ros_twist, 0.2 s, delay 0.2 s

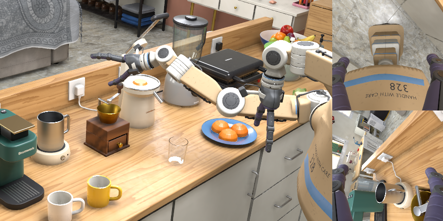R 741 -514 272, 90 -25 -36, -43 -37 -82, 126, tips 0 -74 146, 0 73 147. L 282 -30 309, 0 0 -100, 0 -100 0, 126, tips 0 75 146, 0 -74 147. Camera 702 1307 1009, -10 -90 -43, -99 6 10

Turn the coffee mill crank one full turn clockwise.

right_twist: {linear: {x: -0.100, y: 0.100, z: -0.008}, angular: {x: 0.08, y: 0.32, z: 0.15}}
right_gripper: {position: 0.126}
right_thumb: {thumb_x: 0.000, thumb_y: 0.000, thumb_z: 0.000}
right_index: {index_x: 0.000, index_y: 0.000, index_z: 0.000}
left_twist: {linear: {x: 0.000, y: 0.000, z: 0.000}, angular: {x: 0.00, y: 0.00, z: 0.00}}
left_gripper: {position: 0.126}
left_thumb: {thumb_x: 0.000, thumb_y: 0.000, thumb_z: 0.000}
left_index: {index_x: 0.000, index_y: 0.000, index_z: 0.000}
